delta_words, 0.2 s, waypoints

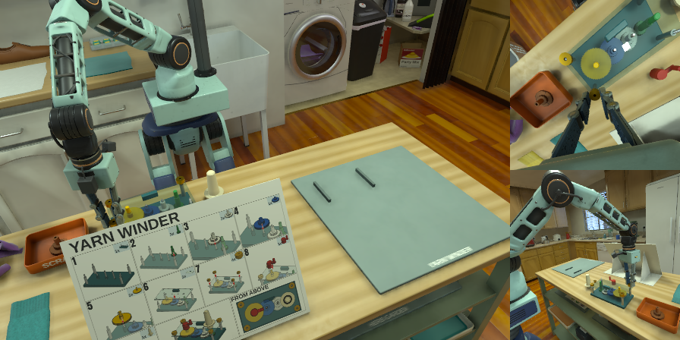R -396 644 661, 0 100 0, 100 0 5, 23. Base. Camera 740, -4 61 79, 100 6 0

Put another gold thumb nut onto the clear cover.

R down 3 close 10 B500500500
